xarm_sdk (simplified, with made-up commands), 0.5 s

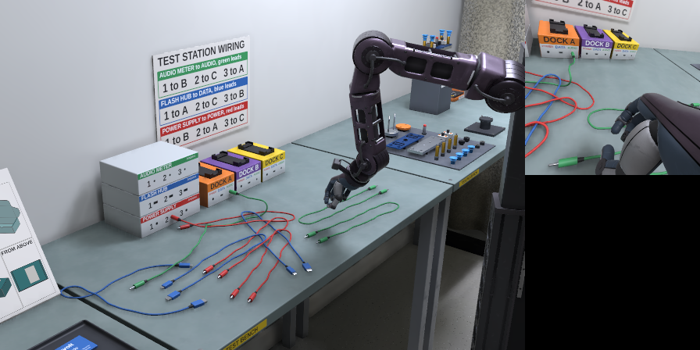R 41 -561 925, 20 -37 -91, -93 -38 -5, 9, tips 14 24 90, 15 54 92, 5 37 62, -8 34 56, -18 33 50. Base. Camera 1627 -347 1642, -90 -22 -37, -24 97 1
arm.set_servo_cartesian([40.9, -561.1, 925.3, -176.6, -24.8, -69.3])
arm.set_gripper_position(90)
arm.move_thumb(14.5, 24.4, 90.1)
arm.move_index(14.7, 54.3, 91.6)
arm.move_middle(5.4, 36.7, 62.0)
arm.move_ring(-8.0, 34.0, 55.7)
arm.move_little(-17.9, 32.5, 49.8)
base.move(0.0, 0.0, 0.0)

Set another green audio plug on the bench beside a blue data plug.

arm.set_servo_cartesian([60.9, -544.5, 922.2, -178.5, -26.3, -46.9])
arm.set_gripper_position(91)
arm.move_thumb(14.0, 24.7, 90.7)
arm.move_middle(5.4, 36.3, 61.6)
arm.move_ring(-8.1, 34.0, 55.8)
arm.move_little(-17.3, 32.6, 49.8)
base.move(0.1, -0.1, 0.0)
